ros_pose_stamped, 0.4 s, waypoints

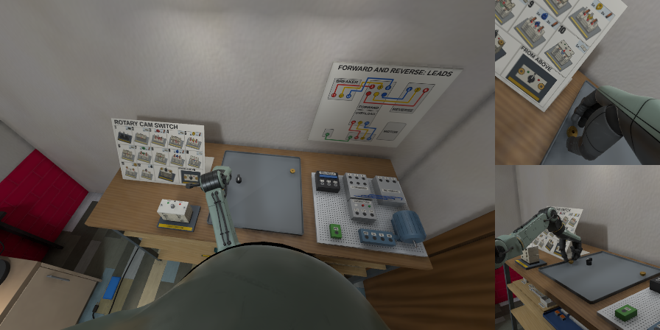R 565 241 24, 0 0 -100, 99 11 0, 30, tips 19 32 149, 31 81 150, 8 81 150, -14 48 80. Base. Camera 103 15 833, 60 13 -79, 21 -98 0
pose: {position: {x: 0.5654, y: 0.2412, z: 0.0236}, orientation: {x: 0.668, y: 0.745, z: -0.001, w: 0.000}}
gripper: {position: 0.0299}
thumb: {thumb_x: 0.0193, thumb_y: 0.0316, thumb_z: 0.1486}
index: {index_x: 0.0305, index_y: 0.0806, index_z: 0.1497}
middle: {middle_x: 0.0082, middle_y: 0.0805, middle_z: 0.1500}
ring: {ring_x: -0.0135, ring_y: 0.0485, ring_z: 0.0796}
base: {forward: 0.0000, left: 0.0000, turn_left: 0.000}

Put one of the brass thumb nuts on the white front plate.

pose: {position: {x: 0.5646, y: 0.2403, z: 0.0088}, orientation: {x: 0.668, y: 0.744, z: -0.001, w: 0.000}}
gripper: {position: 0.0301}
thumb: {thumb_x: 0.0191, thumb_y: 0.0317, thumb_z: 0.1487}
index: {index_x: 0.0306, index_y: 0.0803, index_z: 0.1503}
middle: {middle_x: 0.0082, middle_y: 0.0808, middle_z: 0.1495}
ring: {ring_x: -0.0135, ring_y: 0.0485, ring_z: 0.0801}
